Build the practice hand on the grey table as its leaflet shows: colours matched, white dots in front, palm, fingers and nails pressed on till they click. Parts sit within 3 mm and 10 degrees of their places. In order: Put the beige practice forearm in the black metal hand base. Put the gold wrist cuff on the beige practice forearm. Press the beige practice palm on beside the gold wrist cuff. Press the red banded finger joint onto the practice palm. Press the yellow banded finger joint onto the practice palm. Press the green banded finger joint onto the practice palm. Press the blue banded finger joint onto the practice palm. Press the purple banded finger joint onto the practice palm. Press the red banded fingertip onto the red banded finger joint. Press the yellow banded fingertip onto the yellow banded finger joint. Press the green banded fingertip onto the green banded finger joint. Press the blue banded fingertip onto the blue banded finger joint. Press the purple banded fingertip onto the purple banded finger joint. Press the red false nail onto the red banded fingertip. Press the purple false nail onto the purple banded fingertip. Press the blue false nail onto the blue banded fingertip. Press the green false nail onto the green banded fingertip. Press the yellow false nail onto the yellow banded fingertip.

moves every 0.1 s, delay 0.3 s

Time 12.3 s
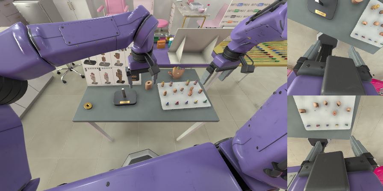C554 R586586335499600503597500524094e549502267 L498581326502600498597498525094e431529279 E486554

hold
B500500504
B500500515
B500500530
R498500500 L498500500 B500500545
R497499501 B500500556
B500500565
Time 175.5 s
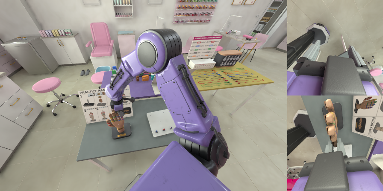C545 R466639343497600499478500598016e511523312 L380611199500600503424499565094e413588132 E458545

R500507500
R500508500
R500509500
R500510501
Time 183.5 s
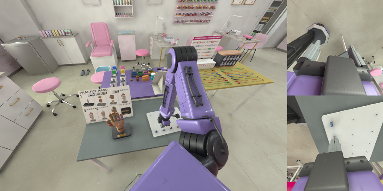C545 R539676341497600500477499597001e537540338 L380610199500600503424499565094e413588132 E458545

R454457497e491468466
R452458496
R451458495
R451459496
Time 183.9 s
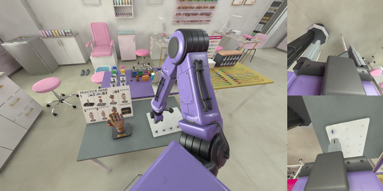C545 R524659341497600500477499597001e534525326 L380611199500600503424499565094e413588132 E458545

R451461496
R450464497
R448465497
R447466497
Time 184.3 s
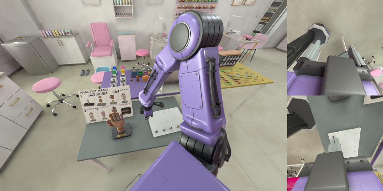C545 R507644339497600500477499597001e531516314 L380611199500600503424499565094e413588132 E458545

R446467498
R446469498
R446471497499501500500
R445474497
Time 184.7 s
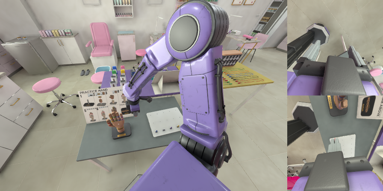C545 R488631338497600500477499597001e528512306 L380611199500600503424499565094e413588132 E458545

R443477497
R442485497
R442496497
R449510497
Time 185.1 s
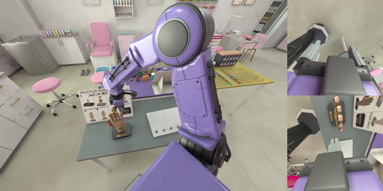C545 R468620337498600499478500598001e521513303 L380610199500600503424498565094e413588132 E458545

R458522498
R471530498
R483532499
R492529500
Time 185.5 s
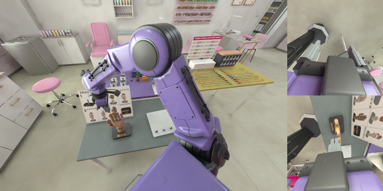C545 R448620336498600499478501598001e509519303 L380611199500600503424498565094e413588132 E458545

R498523500
R500518500
R500515500
R500513501
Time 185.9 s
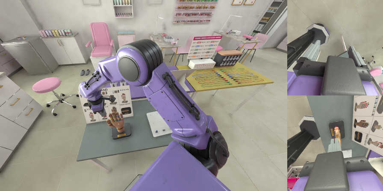C545 R441631335498600499478501598001e500527305 L380611199500600503424499565094e413588132 E458545

R500511501
R500509501
R500506500
R500503500
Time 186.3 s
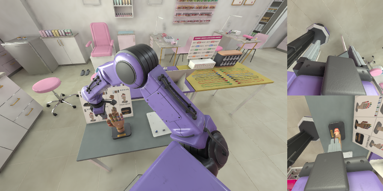C545 R441636335497600499478500598001e498530306 L380611199500600503424499565094e413588132 E458545

hold
hold
hold
hold
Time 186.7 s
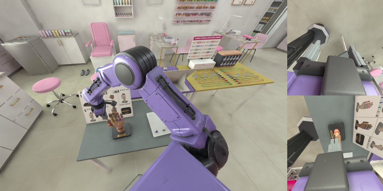C545 R441638336497600499478500598001e497531307 L380611199500600503424499565094e413588132 E458545

hold
R500501500
R501503499
R501505499
R501506499
R501506500
R501506500
R500506500
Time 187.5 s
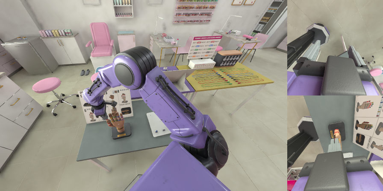C545 R441639335497600499478500598001e497532307 L380611199500600503424499565094e413588132 E458545

R500506500
R500506501
R500506501
R500506500
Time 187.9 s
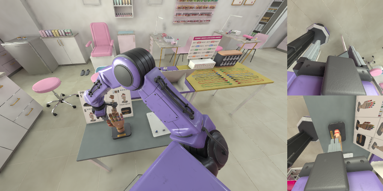C545 R441642335497600499478500598001e496533307 L380611199500600503424499565094e413588132 E458545

R500506500
R500506500
R500506500
R500506500
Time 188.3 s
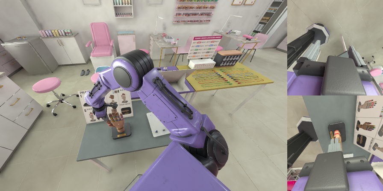C545 R441644335497600499478500598001e495534308 L380611199500600503424499565094e413588132 E458545

R500506500
R500506500
R500506500
R500507499
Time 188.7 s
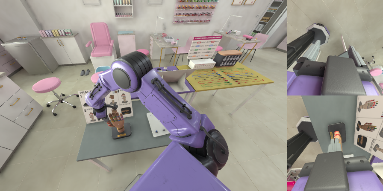C545 R441646335497600499478500598001e494535308 L380611199500600503424499565094e413588132 E458545

hold
R500506500500500500500
R500505500
R500504500
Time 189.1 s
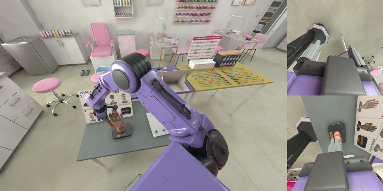C545 R441647336497600499478500598001e493536309 L380611199500600503424498565094e413588133 E458545

R500502500
hold
R500501500
hold
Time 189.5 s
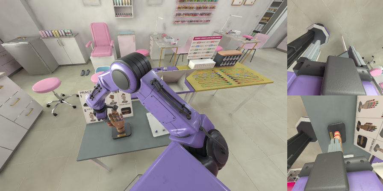C545 R441647336497600500478499598001e493536308 L380611199500600503424498565094e413588133 E458545

hold
R500501500500500500518
hold
hold
hold
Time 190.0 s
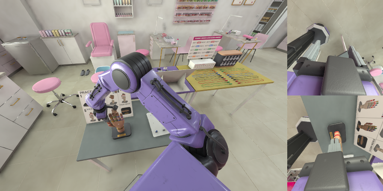C545 R441647335497600500478500598001e494536308 L380610199500600503424499565094e413588132 E458545

R500500500
hold
R500494500
R500483500
R500468500
R501454500
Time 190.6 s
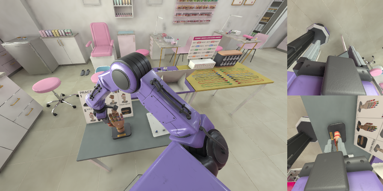C545 R441647335497600500478500598019e494536308 L380611199500600503424499565094e413588132 E458545

R507446501
R516444501
R530451502e534467489
R544463503e539469490
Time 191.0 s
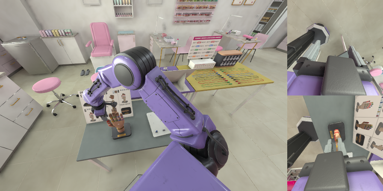C545 R441637335497600500478499598019e497530306 L380611199501600503424499565094e413588132 E458545

R554479504e541473493
R560494505e540479497
R562507505e536484500
R562516505e532489502
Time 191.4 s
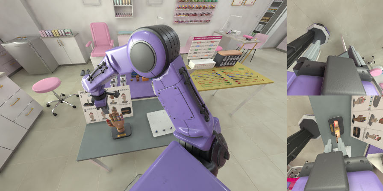C545 R450619336497600500478499598019e509518302 L380611199501600503424499565094e413588132 E458545

R561521504e529493504
R560525504e526496506
R558527504e522498509
R556529505e519501511
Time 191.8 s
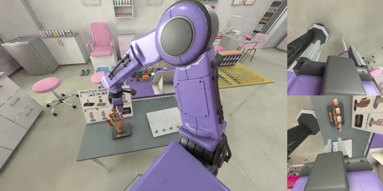C545 R472619338496600500478499598019e523511302 L380610199501600503424499565094e413588132 E458545

R555530505e516503514
R555532505500499500500e514506516
R554533505e512508518
R553534504e511511521
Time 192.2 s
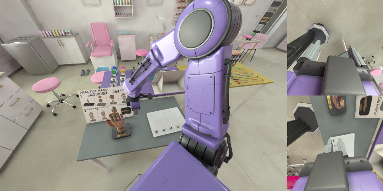C545 R493629340496600500478500598019e532511305 L380610199501600503424499565094e413588132 E458545

R552535505500500499500e510514524
R553537505e510518527
R553539505e511522529
R552539504
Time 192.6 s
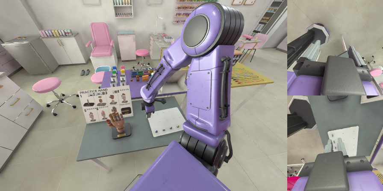C545 R513641342496600499477500597019e538513312 L380610199501600503424499565094e413588132 E458545

R551539503
R550540503
R548541504
R543539504
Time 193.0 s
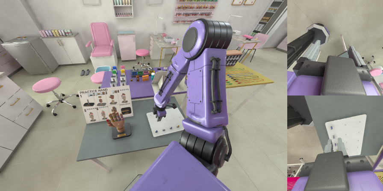C545 R532655343496600499477501597019e543521323 L380610199501600503424499565094e413588132 E458545

R537535504
R531530503
R526525502
R521521502
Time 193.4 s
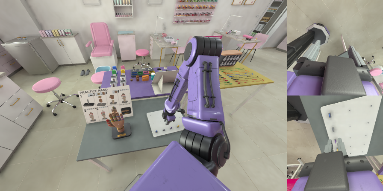C545 R550670344496600499477501597019e551533333 L380610199501600503424498565094e413588132 E458545

R516517502
R510513501
R506508501
R502504500
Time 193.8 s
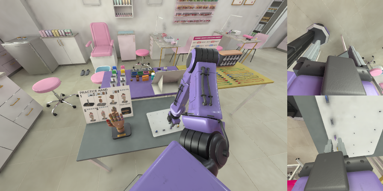C545 R560680345497600499477500597019e557543338 L380610199501600503424499565094e413588132 E458545

hold
R500500500
hold
hold
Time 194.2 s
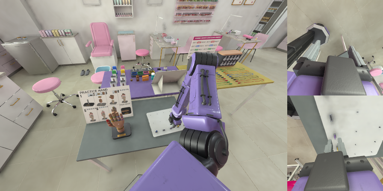C545 R563684345497600499477500597019e559546339 L380610199500600503424499565094e413588132 E458545

R500506500
R500512499
R500515498
R499514499
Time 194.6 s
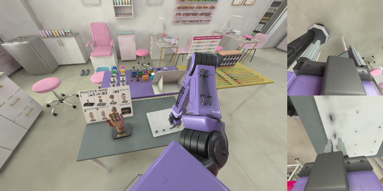C545 R563684346497600499477500597019e559546339 L380610199500600503424499565094e413588132 E458545

R499511500
R499508500
R500504500
hold
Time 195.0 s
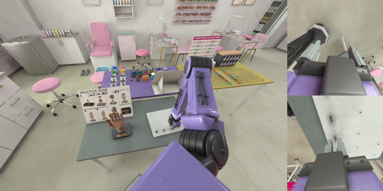C545 R563689345497600499477500597019e558551341 L380610199500600503424499565094e413588132 E458545

hold
R500500500
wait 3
R500500500500499500481
hold
hold
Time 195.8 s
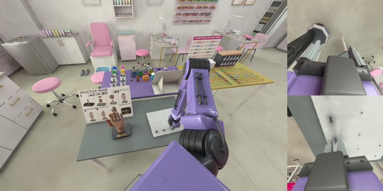C545 R563691345497600499477500597019e557553342 L380610199500600503424499565094e413588132 E458545

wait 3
R500494500
R500485500
R494472499
R483462499
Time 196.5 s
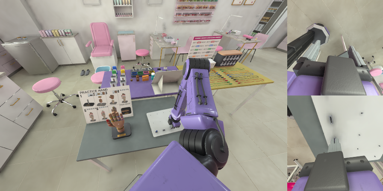C545 R563691345497600499477500597001e557553342 L380610199500600503424499565094e413588132 E458545

R471456500
R462455499
R456457499500501500500
R453459499
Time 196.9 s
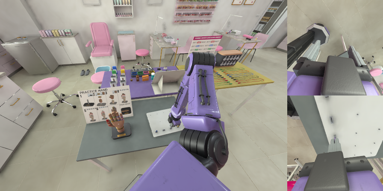C545 R560682345497600499477500597001e556544339 L380610199500600503424499565094e413588132 E458545

R451461498
R450461497
R449462497
R449463497
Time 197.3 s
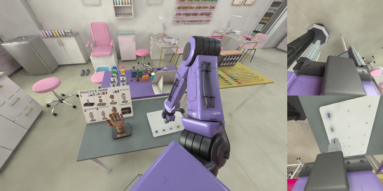C545 R545666345497600500477499597001e548529331 L380610199500600503424499565094e413588132 E458545

R449465497
R449466498
R447467498
R445468497
